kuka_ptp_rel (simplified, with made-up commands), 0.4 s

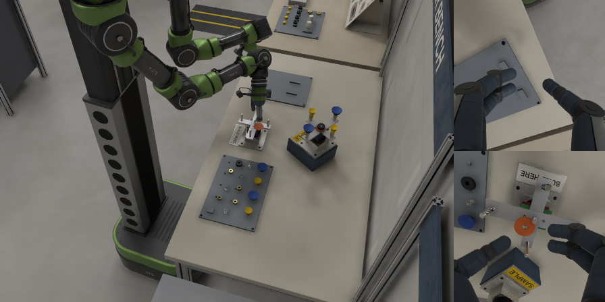R joints -58 25 66 -35 -112 -64, 395 170 147, 0 0 -100, -40 91 0, 45, tips 0 -32 130, 12 30 130, -12 30 131. L joints 46 -9 104 -40 -105 -81, 246 489 120, 0 0 -100, -89 46 0, 36, tips 0 27 145, 12 -26 147, -12 -26 146. Torso joints 841. Base. Camera 709 -1020 1374, -22 61 -76, 94 35 1

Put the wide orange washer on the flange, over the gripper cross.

R: PTP_REL {A1 1.96, A2 2.97, A3 -7.11, A4 5.42, A5 -1.74, A6 12.86}
R: GRIP(45.2)
L: GRIP(35.7)
